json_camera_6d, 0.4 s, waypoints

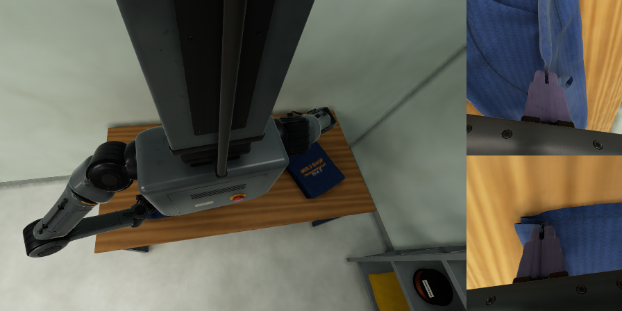R 98 38 1346, -16 12 98, 21 97 -9, 4. L -349 192 1160, 7 -9 99, 25 -96 -10, 2. Base. Camera 1271, 8 -44 -89
{"right": {"position": [0.098, 0.038, 1.346], "rotation": [0.964, -0.192, 0.185, 0.211, 0.974, -0.087], "gripper": 0.004}, "left": {"position": [-0.349, 0.192, 1.160], "rotation": [-0.965, -0.258, 0.042, 0.253, -0.962, -0.099], "gripper": 0.002}, "base": [0.000, 0.000, 0.000]}

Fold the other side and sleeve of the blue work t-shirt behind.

{"right": {"position": [0.098, 0.041, 1.347], "rotation": [0.964, -0.194, 0.181, 0.209, 0.975, -0.071], "gripper": 0.000}, "left": {"position": [-0.347, 0.203, 1.165], "rotation": [-0.958, -0.284, 0.028, 0.279, -0.954, -0.113], "gripper": 0.000}, "base": [0.000, 0.000, 0.000]}
